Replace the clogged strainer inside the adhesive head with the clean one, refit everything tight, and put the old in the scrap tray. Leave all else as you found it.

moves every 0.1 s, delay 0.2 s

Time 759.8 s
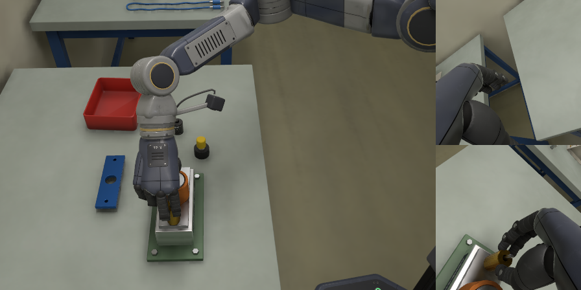C545 R480663368500600500495500400016t514531624i524562625m506562625r490540558l479540553e527601450 L532623269500600500598500518096t515512623i521394624m504394625r487393622l472396602e601628243

R499500500500530500500
R499500500500529500500r499501499l500501499
R499500500500526500500
R500500500500525500500e496487492
R500500500500525500500r500502499e498511500
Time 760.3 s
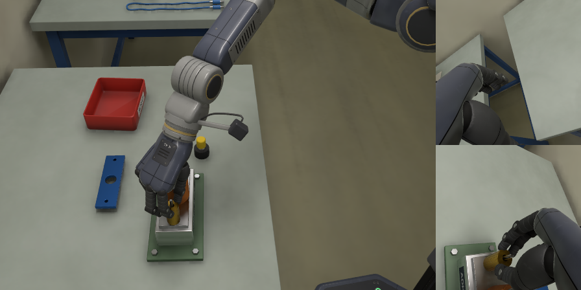C545 R480663368500600500436500423016t515531624i524562625m506562625r490542556l478541551e529578452 L532623268500600500598500518096t515512623i521394624m504394625r487393622l472396602e601629243

R499500501500526500500
R499500501500533500500
R499500501500540500500
R499500501500545500500
R499500501500551500500e479515462
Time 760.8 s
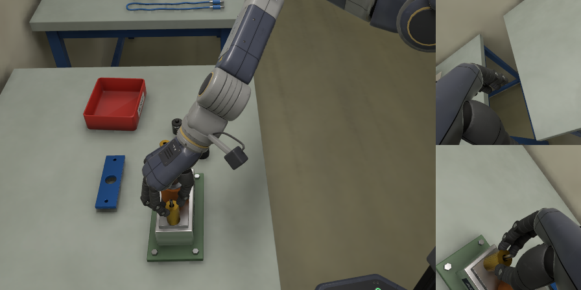C545 R480663368500600500404500471016t515531624i523562625m506561625r490543556l478542551e526586448 L532623268500600500598500518096t515512623i521394624m504394625r487393622l472396602e601629243

R499500502500555500500
R499500502501557500500e482516451
R500500502501546500500t508533486
R501500503501523500500
R501500504501507499500t514533486i498487495
